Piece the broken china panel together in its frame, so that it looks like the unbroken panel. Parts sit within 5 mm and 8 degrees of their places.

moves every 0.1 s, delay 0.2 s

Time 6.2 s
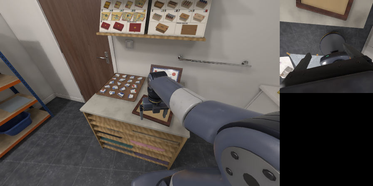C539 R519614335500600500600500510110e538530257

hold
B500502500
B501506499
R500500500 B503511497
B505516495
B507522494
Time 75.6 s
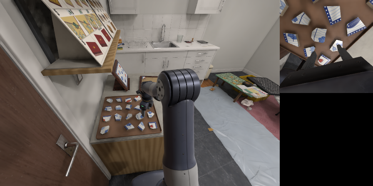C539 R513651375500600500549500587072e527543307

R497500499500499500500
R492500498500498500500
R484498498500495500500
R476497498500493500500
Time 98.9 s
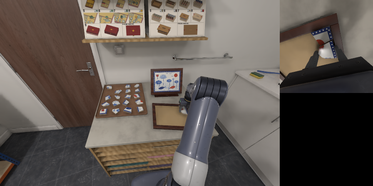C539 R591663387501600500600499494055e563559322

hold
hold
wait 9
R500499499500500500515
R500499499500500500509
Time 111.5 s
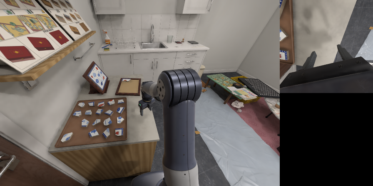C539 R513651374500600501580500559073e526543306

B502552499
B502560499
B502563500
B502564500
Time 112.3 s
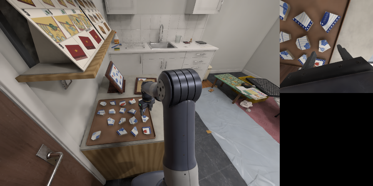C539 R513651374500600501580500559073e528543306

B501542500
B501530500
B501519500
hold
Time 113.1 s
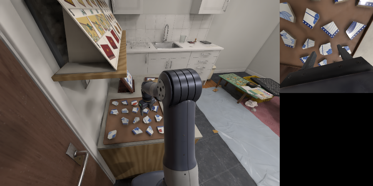C539 R513651374500600501580500559073e527543306

hold
R494499501500498500500
R485499504500494500500
R472499507500489500500
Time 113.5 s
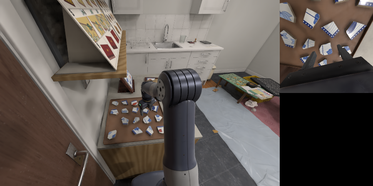C539 R512650374500600500580500560073e527543307

R460498510500485500500
R452499510500483500500
R449500511500482500500
R451502511500483501500
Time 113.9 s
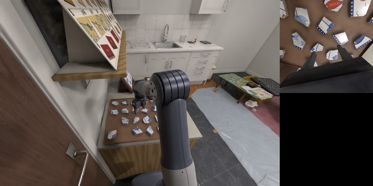C539 R495650379500600500565500576073e519547310

R451502511500482501500
R452503510501482500500
R452506510501482500500
R455509511500482501500
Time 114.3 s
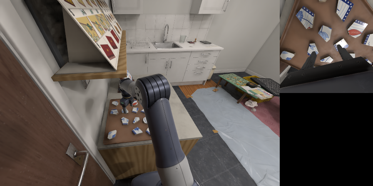C539 R474651383501600500542499591073e508555316

R459512511500484501500
R467514509500491501500
R475514506
R485512503
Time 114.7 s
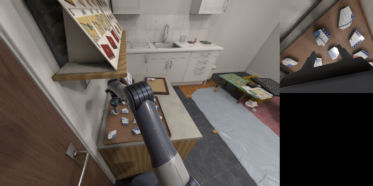C539 R456657388500600500522500598073e498566322

R494510501501500500500
R499506500
R500503500
hold
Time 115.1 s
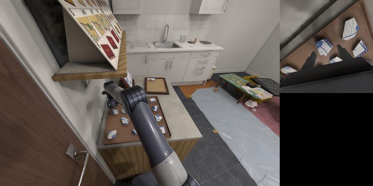C539 R451662389500600500521500598073e495571324

hold
R502499499
hold
R501499499
hold
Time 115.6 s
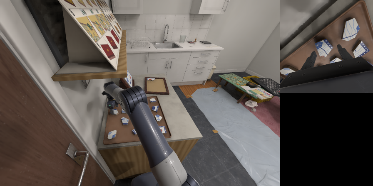C539 R451662389500600501521499598073e495571324

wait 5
R502498499
hold
hold
hold
R501500499
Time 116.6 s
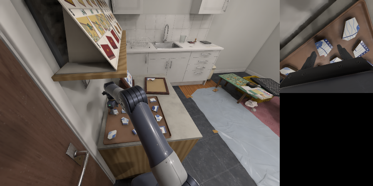C539 R451662389500600501521499598073e495571324

R501501499
R501502498
R501503498
R501503498
R501504498
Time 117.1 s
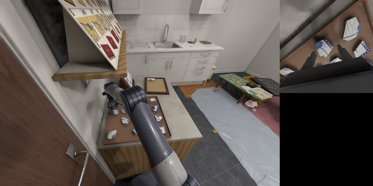C539 R451663389500600501521499598073e495571324

R501504498
R501504498
R501502498
hold
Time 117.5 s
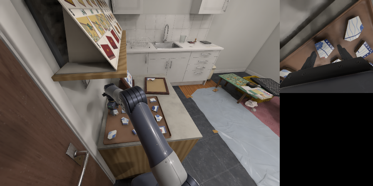C539 R451665388500600501521499598073e494572324

R501499499
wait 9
R500499500
R499499500
R499500500
hold
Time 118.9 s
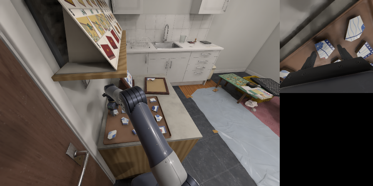C539 R451666389500600501521499598073e494572324

R500500499
hold
hold
hold
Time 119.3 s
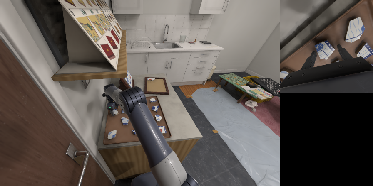C539 R450666389500600501521499598073e494573324

R501499500500501500473
hold
hold
R501498499
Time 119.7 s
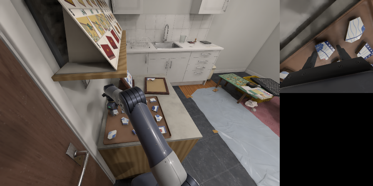C539 R450666389500600500522500597059e494573325

hold
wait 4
R501498500
R501496500
R501494500
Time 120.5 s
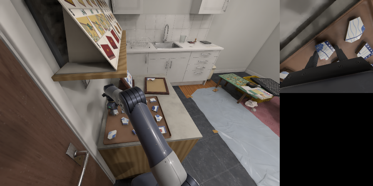C539 R450666389500600501522499598056e494573324

R501490499
R501486499
R503481498
R505477498
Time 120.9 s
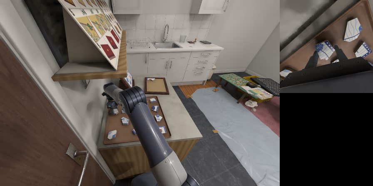C539 R450662389500600500522499597056e494571324

R512477497500503500500
R521480496500509500500
R532484495500513500500
R540489494500515500500
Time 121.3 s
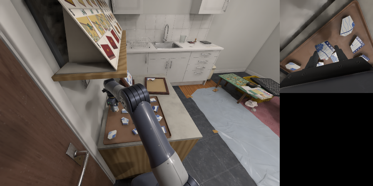C539 R455653388500600501528499596056e498565321

R544494493499516500500
R545496493499517500500
R545498494500517500500
R546498494500517500500
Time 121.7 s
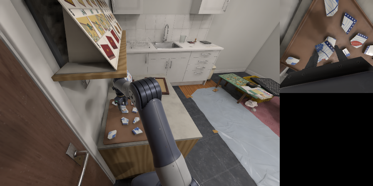C539 R473650385500600500551500586056e508556317

R547498494500517500500
R546498493500516500500
R546498492500516500500
R545498493500517500500
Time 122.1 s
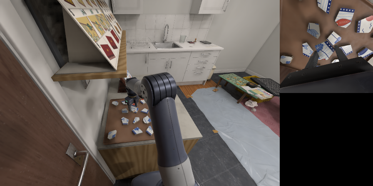C539 R493650383500600500571500571056e518550314

R545498493500517499500
R545500493500517499500
R541500493500515500500
R535500493500512500500
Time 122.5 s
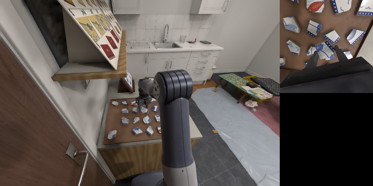C539 R513650380500600500587500550056e527546310

R526499495500509500500
R517500497500506499500
R510501498500504499500
hold
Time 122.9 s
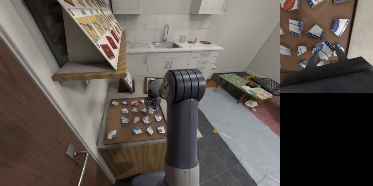C539 R525650378500600500593500537056e532544309

hold
hold
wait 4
R500500500 B500497500
B499489501
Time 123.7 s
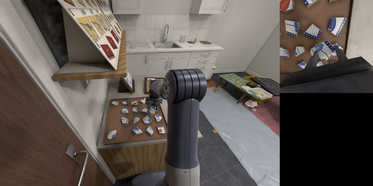C539 R526651378500600500594500535056e532544309

R501499499 B497478501
B496466501
R502499499500500501500 B495456502
B494448502
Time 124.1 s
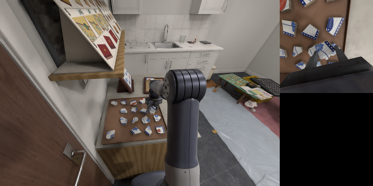C539 R526651378501600500594499535056e535544309

B494441502
B494438503
B493437503
B493437503
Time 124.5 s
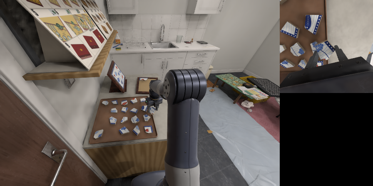C539 R526651378500600500594500535056e536544309

B493439503
B494444502
B495452502
B495460502
